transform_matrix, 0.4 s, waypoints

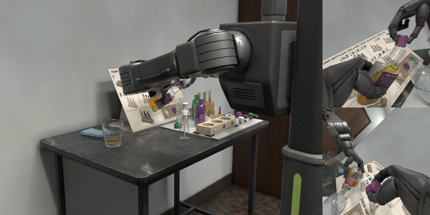R 667 -224 187, 32 56 -77, 38 66 64, 27, tips 13 20 104, 20 59 105, 5 60 105, -8 36 47, -18 35 43. L 664 -98 132, 36 -34 -87, -88 18 -44, 37, tips 13 -14 105, 18 -65 106, 3 -64 106, -10 -63 103, -24 -60 91. Base. Camera -483 828 397, 76 -62 -20, -63 -78 -1
right matrix: -0.866 0.384 0.320 0.667 0.499 0.664 0.557 -0.224 0.002 0.642 -0.767 0.187; gripper: 0.027; thumb: 0.013 0.020 0.104; index: 0.020 0.059 0.105; middle: 0.005 0.060 0.105; ring: -0.008 0.036 0.047; little: -0.018 0.035 0.043
left matrix: -0.301 -0.883 0.361 0.664 -0.924 0.177 -0.338 -0.098 0.235 -0.436 -0.869 0.132; gripper: 0.037; thumb: 0.013 -0.014 0.105; index: 0.018 -0.065 0.106; middle: 0.003 -0.064 0.106; ring: -0.010 -0.063 0.103; little: -0.024 -0.060 0.091
base: 0.000 0.000 0.000

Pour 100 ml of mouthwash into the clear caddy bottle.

right matrix: -0.867 0.383 0.320 0.666 0.499 0.664 0.557 -0.224 0.001 0.642 -0.766 0.188; gripper: 0.012; thumb: 0.014 0.031 0.101; index: 0.019 0.054 0.104; middle: 0.005 0.055 0.103; ring: -0.009 0.035 0.047; little: -0.017 0.034 0.043
left matrix: -0.297 -0.881 0.369 0.665 -0.928 0.174 -0.330 -0.098 0.226 -0.440 -0.869 0.122; gripper: 0.023; thumb: 0.013 -0.039 0.098; index: 0.017 -0.051 0.103; middle: 0.004 -0.057 0.104; ring: -0.011 -0.061 0.103; little: -0.023 -0.058 0.091
